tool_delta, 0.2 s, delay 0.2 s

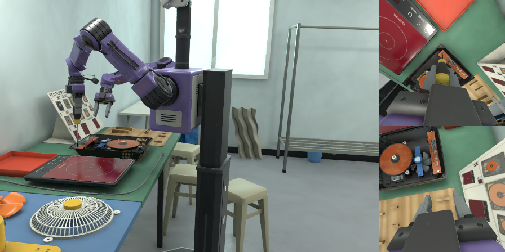R -466 369 1843, -7 82 -57, -99 0 11, 54. L -492 291 1530, -1 100 -1, -48 0 88, 29. Base. Camera 510, 1 22 98, 100 -4 0

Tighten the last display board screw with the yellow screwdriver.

R500501500 L503499504499499617471 B500500500
